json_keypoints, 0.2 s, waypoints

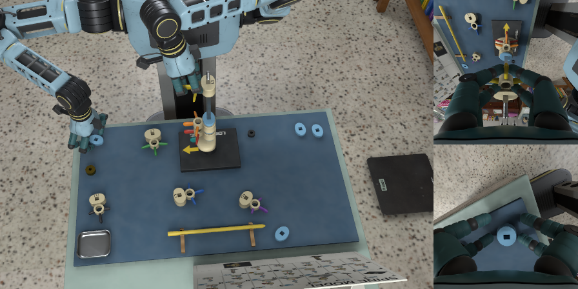R 310 -292 4, 0 0 -100, -90 44 0, 39, tips 19 -27 112, 19 28 112, -19 27 112, -19 -28 112. L 376 8 311, 1 24 -97, -100 -1 -1, 2, tips 19 9 128, 19 -8 128, -19 -15 130, -19 16 130. Base. Camera 1106 1 1219, -53 5 -85, 8 100 1
{"right": {"points": [309.5, -292.4, 124.4, 336.2, -305.2, 4.4, 283.2, -279.4, 4.3], "thumb": [18.9, -27.5, 111.8], "index": [18.6, 27.7, 112.0], "middle": [-18.6, 27.1, 111.5], "ring": [-18.6, -27.5, 111.8]}, "left": {"points": [375.2, -21.4, 427.5, 365.0, 7.7, 311.0, 386.6, 8.0, 311.2], "thumb": [18.6, 9.5, 128.2], "index": [18.6, -8.3, 128.3], "middle": [-18.6, -15.3, 130.1], "ring": [-18.6, 16.1, 130.3]}, "base": [0.0, 0.0, 0.000]}

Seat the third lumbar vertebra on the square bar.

{"right": {"points": [309.6, -292.3, 124.3, 336.5, -305.2, 4.3, 283.0, -279.3, 4.3], "thumb": [18.8, -27.3, 111.8], "index": [18.6, 28.0, 112.0], "middle": [-18.6, 27.4, 111.7], "ring": [-18.6, -28.4, 112.1]}, "left": {"points": [375.5, -21.2, 374.7, 366.0, 7.7, 258.2, 385.9, 7.9, 258.3], "thumb": [18.5, -0.1, 123.8], "index": [18.6, 7.1, 120.3], "middle": [-18.6, 9.0, 117.1], "ring": [-18.6, -8.8, 117.3]}, "base": [0.2, 0.0, 0.000]}
